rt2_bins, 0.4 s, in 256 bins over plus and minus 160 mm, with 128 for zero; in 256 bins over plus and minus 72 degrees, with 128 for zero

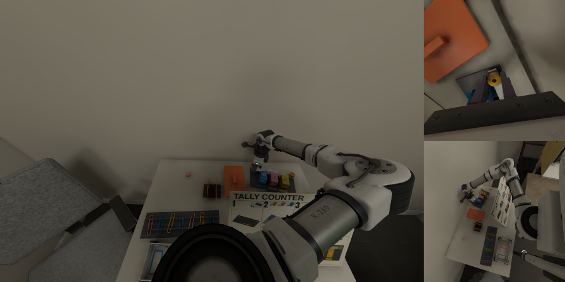R 705 -224 40, 0 1 -100, 94 -33 0, 27. Base. Camera 251 2 695, 71 2 -71, 2 -100 0

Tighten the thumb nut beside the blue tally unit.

0 128 128 128 128 128 128 158 128 128 128
